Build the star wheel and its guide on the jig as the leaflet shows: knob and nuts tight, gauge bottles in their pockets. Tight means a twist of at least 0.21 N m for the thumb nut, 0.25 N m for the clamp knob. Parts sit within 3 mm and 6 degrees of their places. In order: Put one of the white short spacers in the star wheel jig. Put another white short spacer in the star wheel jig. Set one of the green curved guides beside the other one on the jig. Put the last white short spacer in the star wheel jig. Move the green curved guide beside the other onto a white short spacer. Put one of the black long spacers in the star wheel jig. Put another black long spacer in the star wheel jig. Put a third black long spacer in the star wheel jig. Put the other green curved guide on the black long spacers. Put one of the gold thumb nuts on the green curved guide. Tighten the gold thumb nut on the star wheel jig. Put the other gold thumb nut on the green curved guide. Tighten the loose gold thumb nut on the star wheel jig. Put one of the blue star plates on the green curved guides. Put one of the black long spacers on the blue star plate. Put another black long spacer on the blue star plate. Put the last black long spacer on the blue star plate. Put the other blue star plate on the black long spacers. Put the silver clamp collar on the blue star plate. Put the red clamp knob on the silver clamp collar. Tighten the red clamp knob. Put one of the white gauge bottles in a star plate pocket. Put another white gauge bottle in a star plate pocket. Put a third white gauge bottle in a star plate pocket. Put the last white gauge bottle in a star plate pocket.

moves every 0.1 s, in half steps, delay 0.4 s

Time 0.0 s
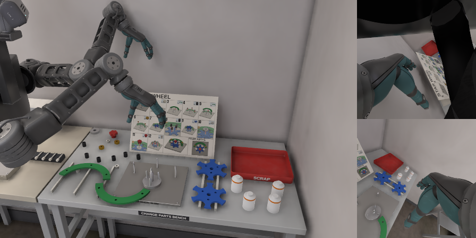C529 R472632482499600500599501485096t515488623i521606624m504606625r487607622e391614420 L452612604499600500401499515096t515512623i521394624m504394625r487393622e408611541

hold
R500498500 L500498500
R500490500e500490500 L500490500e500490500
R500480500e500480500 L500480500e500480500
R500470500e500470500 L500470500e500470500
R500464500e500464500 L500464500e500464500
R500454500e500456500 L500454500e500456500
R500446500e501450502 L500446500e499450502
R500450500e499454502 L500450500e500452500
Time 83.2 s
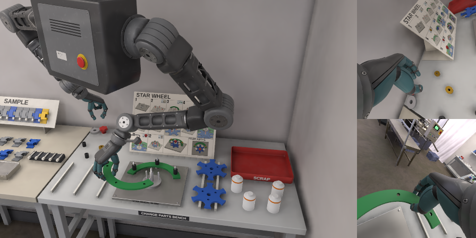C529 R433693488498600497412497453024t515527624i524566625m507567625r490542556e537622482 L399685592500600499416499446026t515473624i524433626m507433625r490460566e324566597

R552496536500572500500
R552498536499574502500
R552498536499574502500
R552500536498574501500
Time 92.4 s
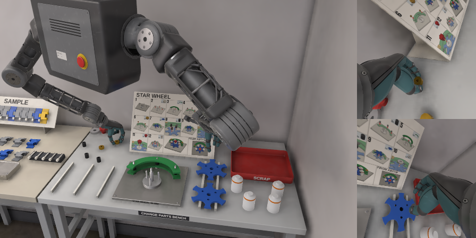C529 R536688528499600500560501580040t515519625i524574625m506574625r490540566e537604425 L419719589500600501425501434023t515474625i524437626m507436625r490460566e330616562

L501456498t501490498m500503499
L509436484i499507498r500500497e480472519
L520426462m500504498r500500497e480476511
L533432433r500500497e490494484
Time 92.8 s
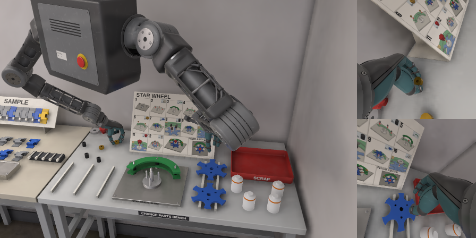C529 R536688528499600500560501580040t515519625i524574625m506574625r490540566e537604425 L419718589500600501425500434022t515474624i524438626m506436625r490460566e330616562

L546446409t501490498r500500497e504516457
L555464393t501489498r500499497e518536439
L558478390r500499497e528544427
L557490388t501488497i499507498e537546419
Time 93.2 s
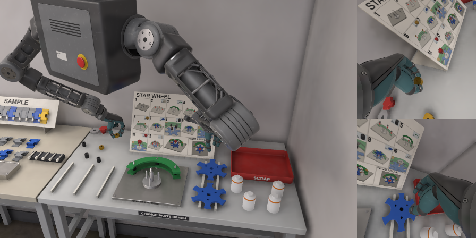C529 R536688528499600500560501580040t515519625i524574625m506574625r490540566e537604425 L422705583500600501425501434021t515473624i524438626m506437625r490460561e326610564

L557496388m499504499r500499498e542540415
L557498388e548536416
L556498389t502488497r500499499e549530419
L551500400m500505498r500498499e548524429
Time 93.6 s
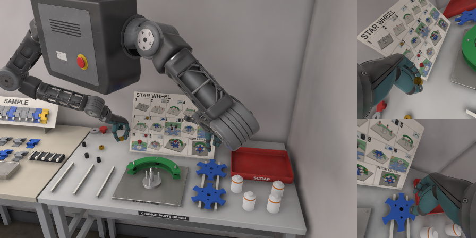C529 R536688528499600500560501580040t515519625i524574625m506574625r490540566e537604425 L433698561500600501425500434021t515473625i524438626m507437625r490459557e328616553

L544500415e542516442
L531502438e534510458
L521504458e523506473
L511504478e512504487
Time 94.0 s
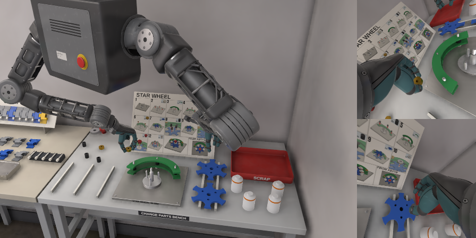C529 R536688528499600500560501580040t515519625i524574625m506574625r490540566e537604425 L445698537500600501425500434020t515473624i524438626m506437625r490458556e338624535

Le506502495
hold
hold
hold
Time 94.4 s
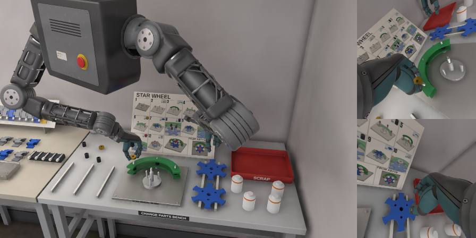C529 R536688528499600500560501580040t515519625i524574625m506574625r490540566e537604425 L451698525500600501425500434020t515473624i524438626m506437625r490456555e345627525

L498504499
L498508499
L498512499
L498512499
L500512500
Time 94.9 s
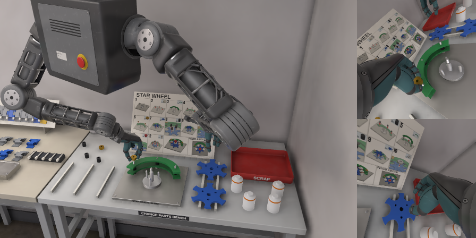C529 R536688528499600500560501580040t515519625i524574625m506574625r490540566e537604425 L451699525500600501425500434020t515473624i524438626m506437625r490456555e345627524

L500510500
L499512502
L499510502
L499506502t501488497i498508497
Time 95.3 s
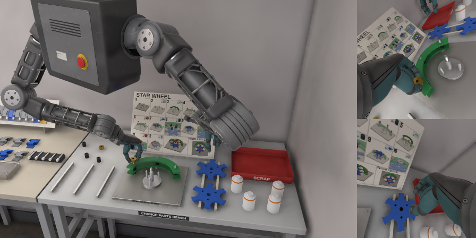C529 R536688528499600500560501580040t515519625i524574625m506574625r490540566e537604425 L450701524500600501425500434020t515473624i524438626m506437625r490456555e346627524

L500500500
hold
hold
hold
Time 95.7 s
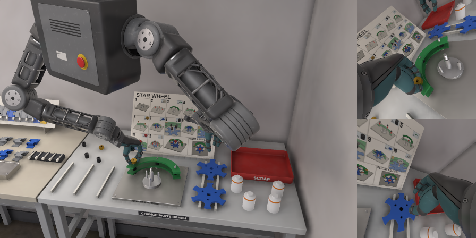C529 R536688528499600500560501580040t515519625i524574625m506574625r490540566e537604425 L451703524500600500425500434020t515473624i524438625m506438625r490456555e346627525

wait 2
L498500501500544500500
L498500499500590500500t500491498i499506499m500503499e475510632
L498500501500608500500t500497500i500502500m500501500
L498502499499604502500t500501500i500499500m500499500
L498502501499568502500t499503500i500497500m500497500
L498502501498528499500t500505500i500495500m500495500
L497500495t500516499i500482499m500484500r500502504
